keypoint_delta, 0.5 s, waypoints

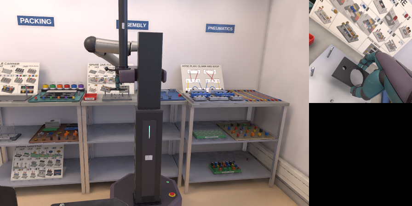R -298 383 1930, 0 100 0, -15 0 99, 52, tips 16 12 124, 24 79 125, 6 79 125, -10 42 56, -22 42 51. Base. Camera 472, 1 25 97, 100 -3 0

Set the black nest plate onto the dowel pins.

R495519498497501514502501485t501530494i499484497m500485497r500501500l500500500 B500500500
